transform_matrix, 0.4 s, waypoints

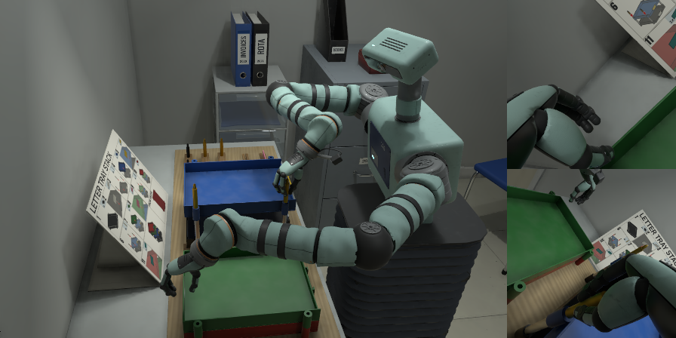R 392 100 206, 5 0 -100, 94 34 5, 5, tips 13 30 104, 18 46 105, 4 48 105. L 662 371 131, 0 0 -100, -100 -6 0, 28, tips 13 -19 104, 18 -60 105, 4 -59 105. Base. Camera 564 1072 888, -7 -85 -53, -100 6 3
right matrix: -0.342 0.938 0.053 0.392 0.940 0.342 0.002 0.100 -0.016 0.050 -0.999 0.206; gripper: 0.005; thumb: 0.013 0.030 0.104; index: 0.018 0.046 0.105; middle: 0.004 0.048 0.105
left matrix: 0.064 -0.998 0.001 0.662 -0.998 -0.064 -0.005 0.371 0.005 -0.001 -1.000 0.131; gripper: 0.028; thumb: 0.013 -0.019 0.104; index: 0.018 -0.060 0.105; middle: 0.004 -0.059 0.105
base: 0.000 0.000 0.000

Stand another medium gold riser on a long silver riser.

right matrix: -0.342 0.938 0.053 0.392 0.940 0.342 0.002 0.101 -0.017 0.051 -0.999 0.199; gripper: 0.000; thumb: 0.014 0.039 0.101; index: 0.017 0.041 0.103; middle: 0.004 0.043 0.102
left matrix: 0.064 -0.998 0.001 0.662 -0.998 -0.064 -0.003 0.371 0.003 -0.001 -1.000 0.131
